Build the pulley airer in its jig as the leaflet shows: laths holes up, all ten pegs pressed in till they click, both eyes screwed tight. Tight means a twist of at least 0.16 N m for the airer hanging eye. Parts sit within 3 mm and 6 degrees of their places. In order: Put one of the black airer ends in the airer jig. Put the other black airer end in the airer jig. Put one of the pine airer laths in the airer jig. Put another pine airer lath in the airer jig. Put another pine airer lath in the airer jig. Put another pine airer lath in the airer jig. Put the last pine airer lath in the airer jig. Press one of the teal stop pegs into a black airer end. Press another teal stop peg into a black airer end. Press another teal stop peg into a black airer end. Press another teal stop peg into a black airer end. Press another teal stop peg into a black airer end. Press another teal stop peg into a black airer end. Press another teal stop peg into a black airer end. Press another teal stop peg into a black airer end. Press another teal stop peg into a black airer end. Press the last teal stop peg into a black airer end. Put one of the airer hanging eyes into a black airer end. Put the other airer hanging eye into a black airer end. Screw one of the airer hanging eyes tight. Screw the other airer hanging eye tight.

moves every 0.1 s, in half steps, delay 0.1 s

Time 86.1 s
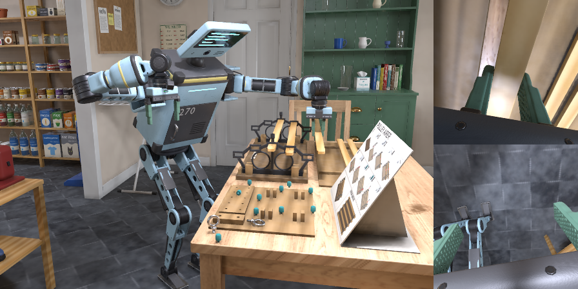C514 R449565609500600500424500435110e376533621 L612592683501600500597500477029e597545759

L445434530e505470531
L440444536502500501500
L433454537
L425462541504500501500e502476531
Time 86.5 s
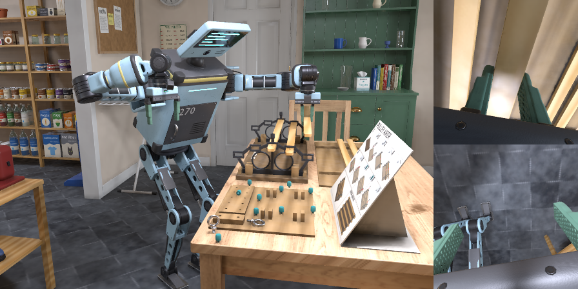C514 R449565609500600500424500435110e376533621 L600579691501600501597499477029e598540766

L418466546e501466533
L414478550e501480535
L413492552502502501500e501494533
L421508545504502501500e502502523
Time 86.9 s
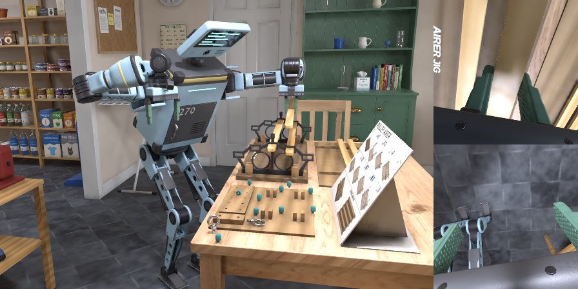C514 R449565609500600500424500435110e376534621 L582573701502600503597499478029e598536773

L429518539
L429536536
L427550532502500501500
L438560520
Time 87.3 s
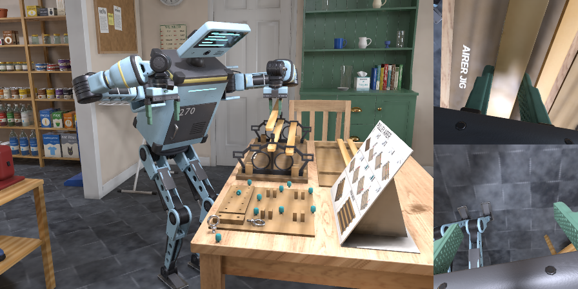C514 R449565609500600500424500435110e376533621 L566578710502600504597499477029e598538776

L455564506
L474554493
L488540487
L496520489
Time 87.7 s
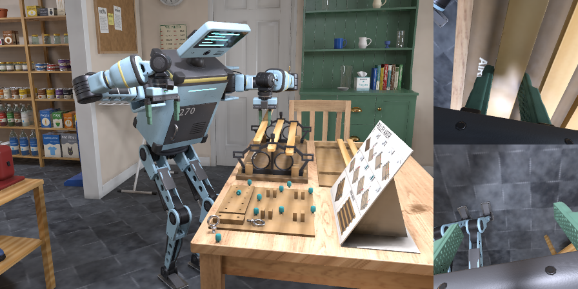C514 R449565609500600500424500435110e376533621 L557591711501600505597500477029e598544772

L498506496
L500500500
hold
hold
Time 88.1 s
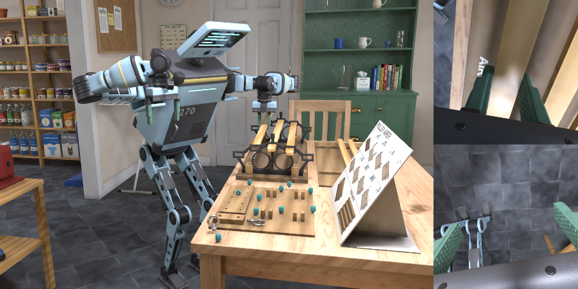C514 R449565609500600500424500435110e376533621 L557593710501600505597500477029e598545772

L499498492e499492492
L496498483
L495500485
L498502490
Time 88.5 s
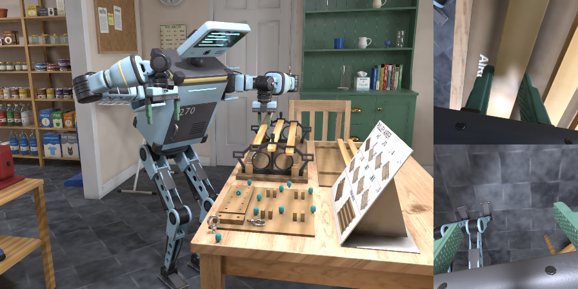C514 R449565609500600500424500435110e376533621 L557593708501600505597500477029e598544770

L499500492
L498500490
L498500490
L499500492
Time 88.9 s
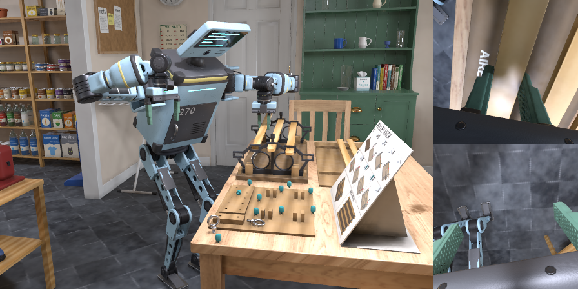C514 R449565609500600500424500435110e376533621 L556593705501600505597500477029e598544767

hold
L498498499
hold
hold
L496500480
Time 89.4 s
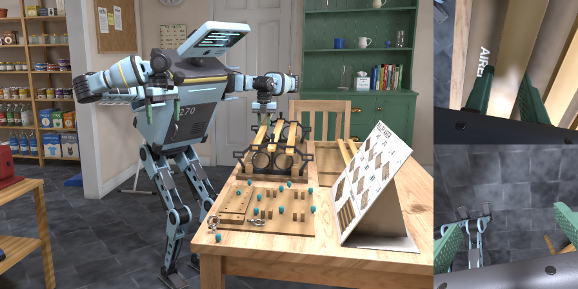C514 R449565609500600500424500435110e376533621 L556593705501600505597500477029e598544766

L490502460
L486504440
L483504427
L483504422
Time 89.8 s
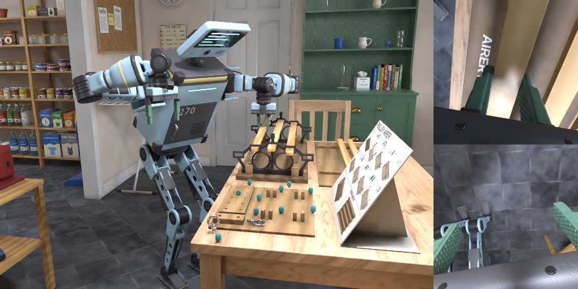C514 R449565609500600500424500435110e376533621 L554594695501600505597500477029e596545753

L482504423e476496427
L482504423
L483504425
L485504434
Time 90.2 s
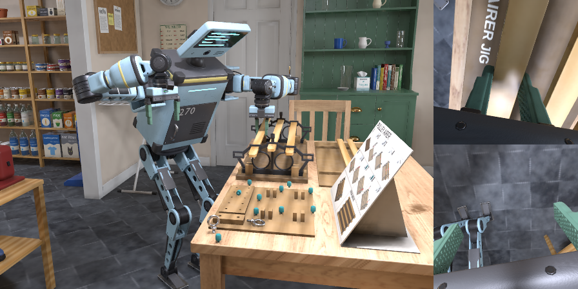C514 R449565609500600500424500435110e376533621 L550595678501600505597500477029e590545738

L489506451497500500500
L492512472492500501500
L496516489490500502500
L500512497493500502500
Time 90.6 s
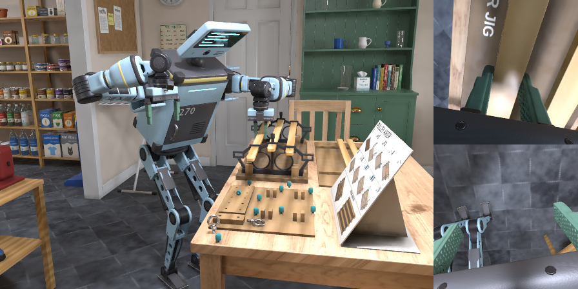C514 R449565609500600500424500435110e376533621 L547597668501600501597500477029e588547734

hold
hold
hold
L501498508
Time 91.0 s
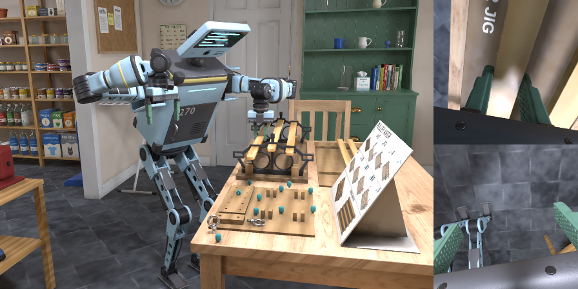C514 R449565609500600500424500435110e376533621 L547598668500600499597500477029e588547734

L504498517
L504498517
L504500511
L501500508
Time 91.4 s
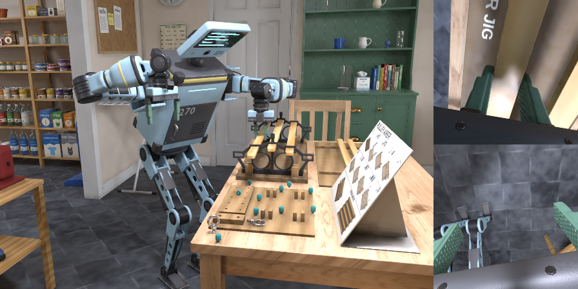C514 R449565609500600500424500435110e376533621 L548598671500600499597500477029e589547737

L501498508
L502498510
L504500511
L502500507
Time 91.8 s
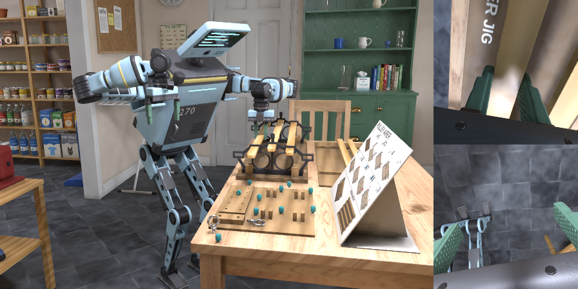C514 R449565609500600500424500435110e376533621 L549598673500600499597500477029e590547739

hold
hold
hold
L506498518
L508500536
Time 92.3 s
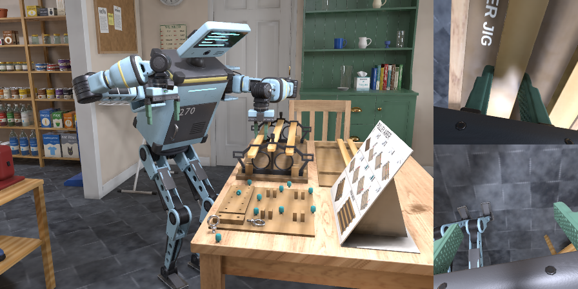C514 R449565609500600500424500435110e376533621 L549598675500600499597500477029e591547740

L509500550e519496545
L511500554e518492547
L512500550
L509500542
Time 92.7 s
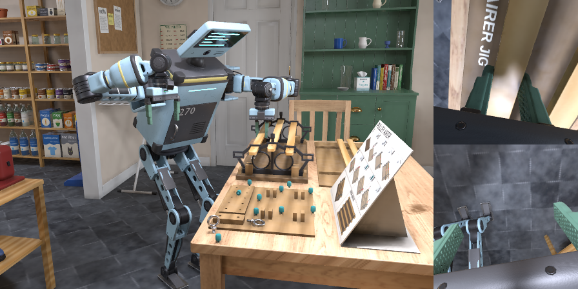C514 R449565609500600500424500435110e376533621 L551598686500600499597500477029e595547750

L506498524
hold
hold
hold
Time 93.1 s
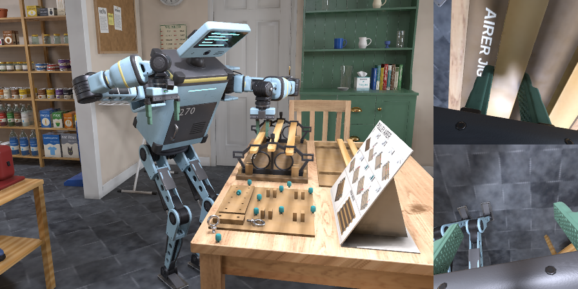C514 R449565609500600500424500435110e376533621 L552598689500600499597500477029e596547753

hold
L500500500500500500514
hold
hold
hold
